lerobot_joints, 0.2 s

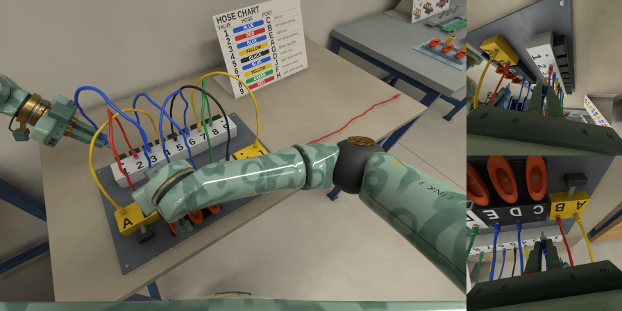R joints 66 -2 -93 104 52 -89 92, 365 178 137, 47 46 -75, -68 73 2, 11. L joints 52 61 -49 80 140 -96 -52, 480 340 163, 4 -65 -76, 100 3 3, 11. Torso joints 413. Base. Head 0 53. Camera 116 1 581, 60 0 -80, 0 -100 0
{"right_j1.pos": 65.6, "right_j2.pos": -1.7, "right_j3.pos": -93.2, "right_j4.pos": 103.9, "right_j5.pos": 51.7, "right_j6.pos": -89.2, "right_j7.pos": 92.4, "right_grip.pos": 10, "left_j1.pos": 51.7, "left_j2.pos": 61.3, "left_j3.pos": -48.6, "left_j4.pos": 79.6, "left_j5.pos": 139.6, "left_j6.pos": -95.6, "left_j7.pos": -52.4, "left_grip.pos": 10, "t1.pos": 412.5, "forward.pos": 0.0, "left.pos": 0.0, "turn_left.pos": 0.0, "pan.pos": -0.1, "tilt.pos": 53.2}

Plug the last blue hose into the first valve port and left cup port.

{"right_j1.pos": 63.8, "right_j2.pos": -0.8, "right_j3.pos": -95.7, "right_j4.pos": 100.2, "right_j5.pos": 42.7, "right_j6.pos": -79.9, "right_j7.pos": 87.5, "right_grip.pos": 0, "left_j1.pos": 46.9, "left_j2.pos": 59.1, "left_j3.pos": -47.5, "left_j4.pos": 75.5, "left_j5.pos": 140.8, "left_j6.pos": -92.5, "left_j7.pos": -58.1, "left_grip.pos": 0, "t1.pos": 412.5, "forward.pos": 0.0, "left.pos": 0.0, "turn_left.pos": 0.0, "pan.pos": -0.1, "tilt.pos": 53.1}
